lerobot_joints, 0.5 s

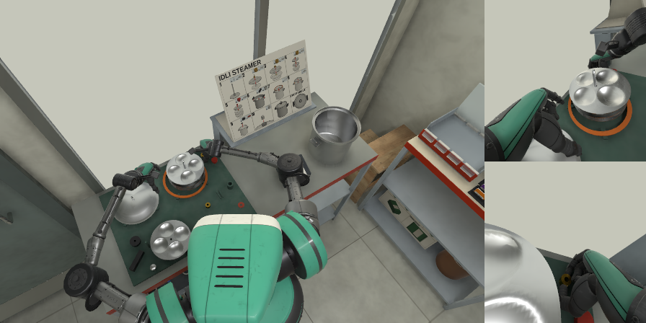R joints 86 35 -94 70 54 -47 70, 691 -174 5, 6 20 -98, 97 -26 0, 9, tips 18 28 106, 18 61 108, 6 43 74, -10 40 66, -22 39 59. L joints 87 40 -78 86 81 -54 24, 607 67 125, -11 -24 -97, -90 44 -1, 60, tips 15 5 124, 15 -98 125, 6 -43 74, -10 -41 66, -21 -39 59. Torso joints 230. Base. Camera -116 91 1252, 46 -28 -84, -52 -86 0
{"right_j1.pos": 85.8, "right_j2.pos": 35.0, "right_j3.pos": -93.7, "right_j4.pos": 70.0, "right_j5.pos": 54.4, "right_j6.pos": -47.2, "right_j7.pos": 69.9, "right_grip.pos": 9, "right_thumb_x.pos": 17.5, "right_thumb_y.pos": 28.1, "right_thumb_z.pos": 106.5, "right_index_x.pos": 18.0, "right_index_y.pos": 60.7, "right_index_z.pos": 108.3, "right_middle_x.pos": 6.1, "right_middle_y.pos": 43.5, "right_middle_z.pos": 74.5, "right_ring_x.pos": -10.1, "right_ring_y.pos": 40.1, "right_ring_z.pos": 66.1, "right_little_x.pos": -21.7, "right_little_y.pos": 38.5, "right_little_z.pos": 59.4, "left_j1.pos": 86.9, "left_j2.pos": 39.7, "left_j3.pos": -77.7, "left_j4.pos": 86.4, "left_j5.pos": 80.9, "left_j6.pos": -54.4, "left_j7.pos": 24.2, "left_grip.pos": 63, "left_thumb_x.pos": 14.7, "left_thumb_y.pos": 4.7, "left_thumb_z.pos": 124.4, "left_index_x.pos": 15.2, "left_index_y.pos": -98.2, "left_index_z.pos": 125.4, "left_middle_x.pos": 6.2, "left_middle_y.pos": -43.4, "left_middle_z.pos": 73.9, "left_ring_x.pos": -9.6, "left_ring_y.pos": -40.6, "left_ring_z.pos": 65.8, "left_little_x.pos": -21.4, "left_little_y.pos": -39.0, "left_little_z.pos": 59.3, "t1.pos": 230.4, "forward.pos": 0.0, "left.pos": 0.0, "turn_left.pos": 0.0}

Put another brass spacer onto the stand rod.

{"right_j1.pos": 86.9, "right_j2.pos": 35.8, "right_j3.pos": -93.0, "right_j4.pos": 71.4, "right_j5.pos": 55.1, "right_j6.pos": -48.8, "right_j7.pos": 69.3, "right_grip.pos": 0, "right_thumb_x.pos": 17.6, "right_thumb_y.pos": 32.3, "right_thumb_z.pos": 104.5, "right_index_x.pos": 19.0, "right_index_y.pos": 57.1, "right_index_z.pos": 105.6, "right_middle_x.pos": 6.2, "right_middle_y.pos": 43.6, "right_middle_z.pos": 70.2, "right_ring_x.pos": -10.1, "right_ring_y.pos": 40.2, "right_ring_z.pos": 61.8, "right_little_x.pos": -20.2, "right_little_y.pos": 39.3, "right_little_z.pos": 55.1, "left_j1.pos": 86.9, "left_j2.pos": 39.7, "left_j3.pos": -77.7, "left_j4.pos": 86.5, "left_j5.pos": 80.9, "left_j6.pos": -54.4, "left_j7.pos": 24.2, "left_grip.pos": 63, "left_thumb_x.pos": 14.8, "left_thumb_y.pos": 4.7, "left_thumb_z.pos": 124.4, "left_index_x.pos": 15.1, "left_index_y.pos": -98.1, "left_index_z.pos": 125.4, "left_middle_x.pos": 6.7, "left_middle_y.pos": -43.5, "left_middle_z.pos": 73.2, "left_ring_x.pos": -9.6, "left_ring_y.pos": -40.6, "left_ring_z.pos": 65.9, "left_little_x.pos": -21.2, "left_little_y.pos": -39.0, "left_little_z.pos": 59.4, "t1.pos": 230.4, "forward.pos": 0.0, "left.pos": 0.0, "turn_left.pos": 0.0}
